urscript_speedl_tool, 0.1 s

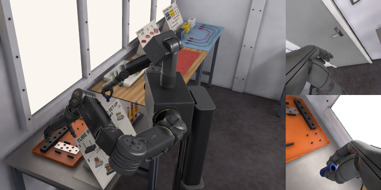R -181 1041 1623, -1 100 0, -100 -1 1, 12, tips 12 25 105, 20 47 106, 5 51 105, -8 35 47, -18 35 43. L -284 774 910, 0 100 0, 99 0 12, 81, tips 13 10 103, 18 -89 104, 3 -90 105, -11 -90 102, -24 -88 86. Base. Camera 2071, 2 53 85, 100 -4 0

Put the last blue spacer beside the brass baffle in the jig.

speedl(in_tool([0.075, -0.208, -0.022, 0.00, -0.02, 0.42]), a=5) # right
rq_move(255) # right
set_thumb([0.000, 0.000, 0.000]) # right
set_index([0.000, 0.000, 0.000]) # right
set_middle([0.000, 0.000, 0.000]) # right
set_ring([0.000, 0.000, 0.000]) # right
set_little([0.000, 0.000, 0.000]) # right
speedl(in_tool([0.000, 0.000, 0.000, 0.00, 0.00, 0.00]), a=5) # left
rq_move(0) # left
set_thumb([0.000, 0.000, 0.000]) # left
set_index([0.000, 0.000, 0.000]) # left
set_middle([0.000, 0.000, 0.000]) # left
set_ring([0.000, 0.000, 0.000]) # left
set_little([0.000, 0.000, 0.000]) # left
set_base([0.000, 0.000, 0.00])
